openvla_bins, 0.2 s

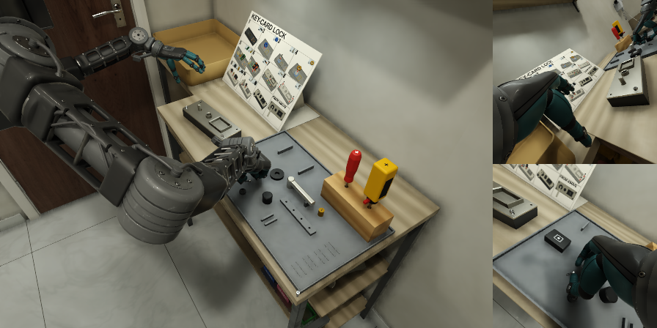R 7 44 1025, -21 64 74, 72 -41 56, 9, tips 17 30 106, 18 65 108, 6 43 74, -10 40 66. L -222 -345 1316, 49 69 53, -84 22 49, 96, tips 15 12 123, 21 -106 124, 4 -106 125, -13 -107 122. Base. Camera 783, -1 -71 -71

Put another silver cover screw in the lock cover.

128 128 128 135 106 117 25 128 128 128 128 128 128 128 128 128 128 128 128 128 128 128 128 128 128 255 128 128 128 128 128 128 128 128 128 128 128 128 128 128 128
